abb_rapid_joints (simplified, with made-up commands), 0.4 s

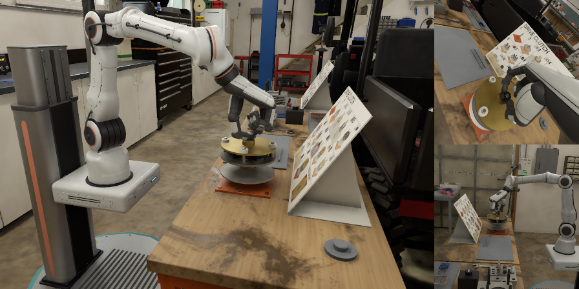R joints 24 4 97 15 72 -88, 596 -100 133, 0 0 -100, 85 53 0, 0, tips 10 52 155, 39 83 158, 9 62 100, -14 58 89, -30 58 80. Torso joints 317. Base. Camera 718 -954 419, -23 91 -33, 97 25 1
MoveAbsJ [23.7,3.6,97.1,14.8,71.7,-87.5], v10, fine, tool0;
g_MoveTo 0.0;
Set_thumb [10.4,51.6,154.8];
Set_index [39.2,82.6,157.5];
Set_middle [9.2,62.4,99.5];
Set_ring [-13.8,58.0,89.2];
Set_little [-30.1,57.8,80.0];
Set_torso [317.3];
Set_base [0.0,0.0,0.0];

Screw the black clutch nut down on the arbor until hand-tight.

MoveAbsJ [23.8,3.6,97.2,14.9,71.7,-87.6], v10, fine, tool0;
Set_thumb [22.1,51.5,152.9];
Set_index [29.2,80.2,154.4];
Set_middle [9.3,62.4,98.8];
Set_ring [-13.8,58.0,88.5];
Set_little [-29.8,57.9,80.1];
